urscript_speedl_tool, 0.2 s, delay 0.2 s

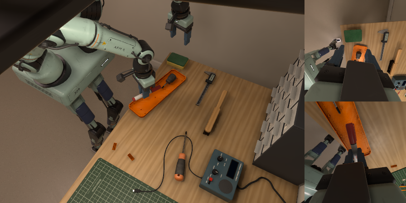R -36 724 556, 0 100 0, 53 0 -85, 16. L 120 619 781, 10 99 11, 73 0 -68, 66. Camera 800, 0 82 58, 100 0 0

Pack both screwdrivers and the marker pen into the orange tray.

speedl(in_tool([0.038, -0.026, 0.058, 0.00, 0.00, -0.30]), a=5) # right
rq_move(223) # right
speedl(in_tool([0.000, 0.000, 0.000, 0.00, 0.00, 0.00]), a=5) # left
rq_move(76) # left
